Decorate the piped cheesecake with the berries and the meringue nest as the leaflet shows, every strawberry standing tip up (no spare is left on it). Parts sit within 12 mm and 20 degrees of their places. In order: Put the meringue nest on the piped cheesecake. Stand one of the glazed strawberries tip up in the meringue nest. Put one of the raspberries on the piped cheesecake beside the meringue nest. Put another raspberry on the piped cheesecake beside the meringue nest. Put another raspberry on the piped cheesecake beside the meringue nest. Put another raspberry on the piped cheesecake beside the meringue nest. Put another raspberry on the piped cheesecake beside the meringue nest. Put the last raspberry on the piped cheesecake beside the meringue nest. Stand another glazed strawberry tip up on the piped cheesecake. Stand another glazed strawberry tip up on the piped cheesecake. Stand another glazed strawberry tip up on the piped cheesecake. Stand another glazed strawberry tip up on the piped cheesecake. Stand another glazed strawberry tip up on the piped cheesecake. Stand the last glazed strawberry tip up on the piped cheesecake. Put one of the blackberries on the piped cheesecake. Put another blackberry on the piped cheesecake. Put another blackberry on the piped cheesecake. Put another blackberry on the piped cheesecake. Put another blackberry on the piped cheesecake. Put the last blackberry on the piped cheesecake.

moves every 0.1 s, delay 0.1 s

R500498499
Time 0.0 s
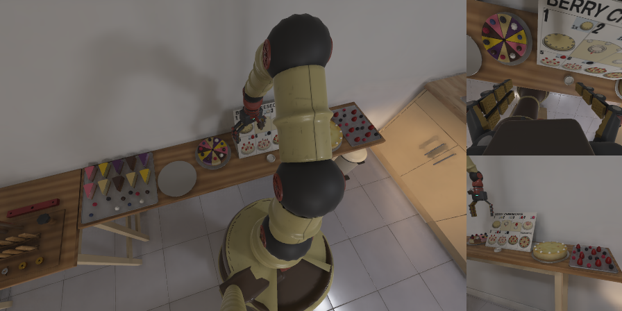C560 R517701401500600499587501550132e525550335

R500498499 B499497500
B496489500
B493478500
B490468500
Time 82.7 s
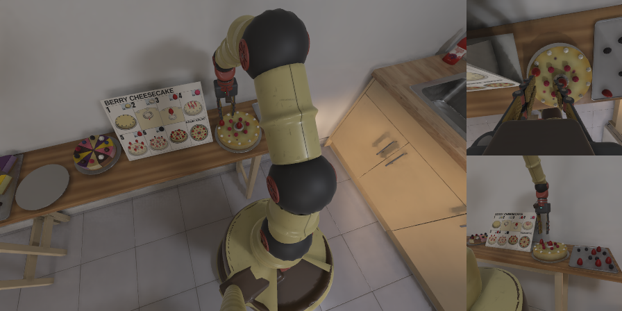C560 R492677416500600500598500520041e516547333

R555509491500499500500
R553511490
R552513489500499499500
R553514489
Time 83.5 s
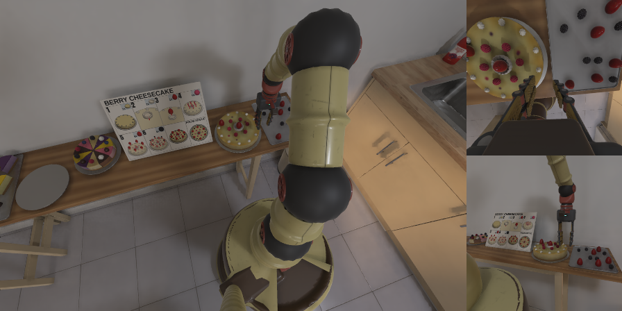C560 R536688408498600500597502523041e534546332

R544515492500499499500
R532511492
R519506495501499498500
R507502497
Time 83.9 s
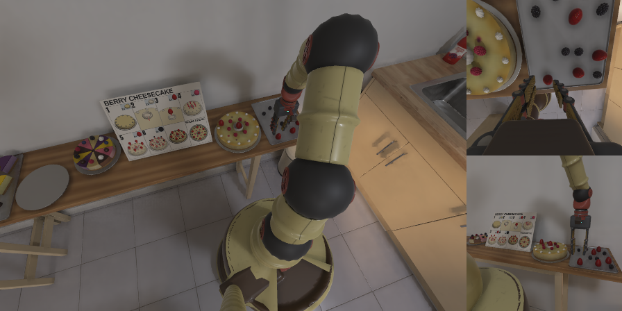C560 R554694405498600499597502524041e542549334

hold
hold
R500498499500500500500
hold
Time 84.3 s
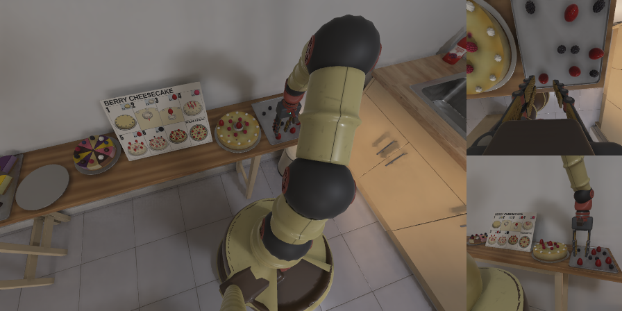C560 R556695405500600500597500525041e543550334

hold
R500507498
R499516497
R499520497
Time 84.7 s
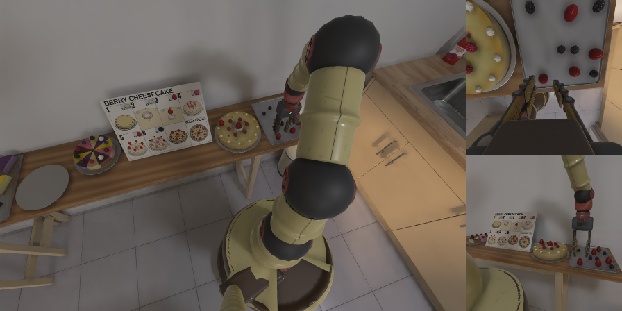C560 R556696405499600500597501525041e543550335

R499517497500500500490
R499512497
R499506498
R500501499
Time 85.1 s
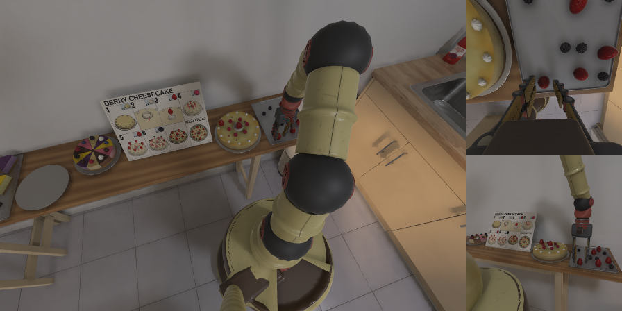C560 R556704404499600499597501525040e544554338

hold
R500499499500500500494
hold
hold
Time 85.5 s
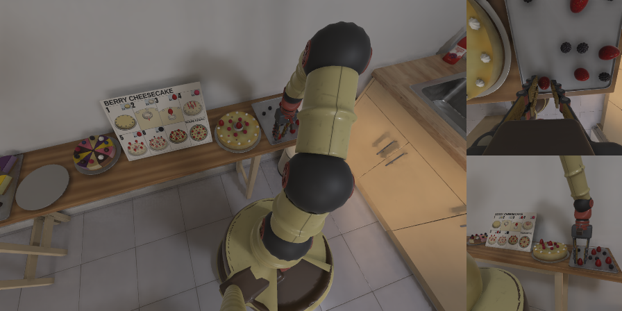C560 R556705404499600499597501525030e544554339

hold
R499497498500500500495
R500486498500499500500
R500473499
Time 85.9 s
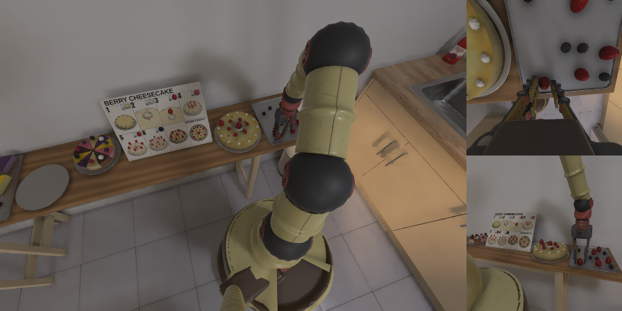C560 R556705404499600499597501525029e544554339

R501459500501498500500
R502454500500497500500
R502461500500497500500
R501474499499498500500
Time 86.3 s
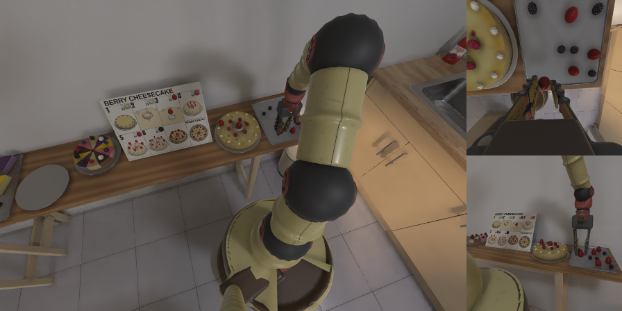C560 R556691405499600500596500528029e543547331

R499489499
R499495500
hold
hold
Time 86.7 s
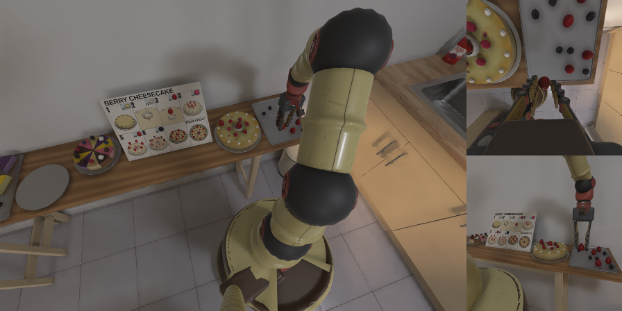C560 R557685405499600499595501530029e542545329

hold
R500498498
hold
R499498498
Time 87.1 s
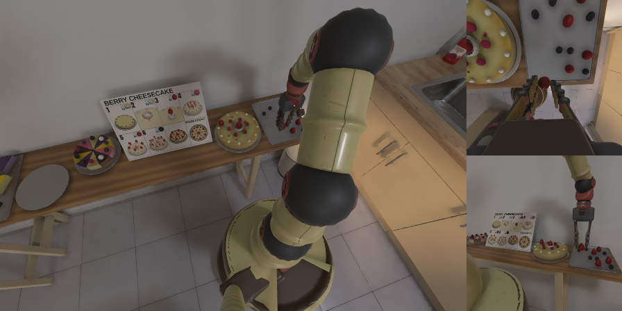C560 R557684405499600499595501530029e542545328

hold
hold
hold
R490490496
R478483495
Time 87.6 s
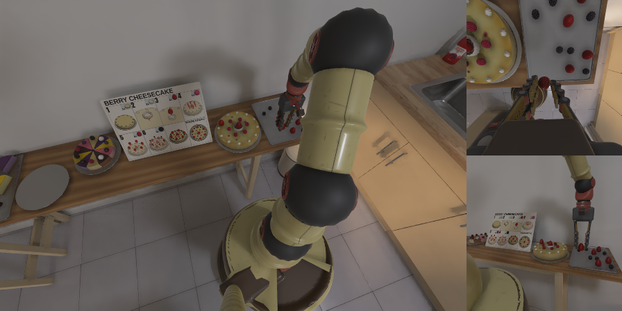C560 R556684405499600499595501530029e542545328

R463482493
R452487491
R446493493
R445497494
